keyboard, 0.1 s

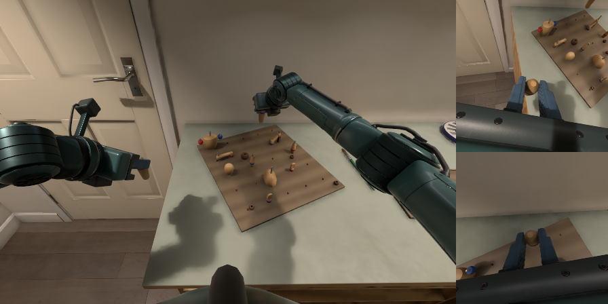R 126 372 658, -14 71 69, 98 0 20, 21. L -199 316 326, 24 70 67, 94 0 -34, 21. Base. Head 0 41. Camera 503, 0 66 75, 100 0 0

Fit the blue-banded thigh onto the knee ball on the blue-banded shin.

R> d1 r8 s6 x21 L> x21
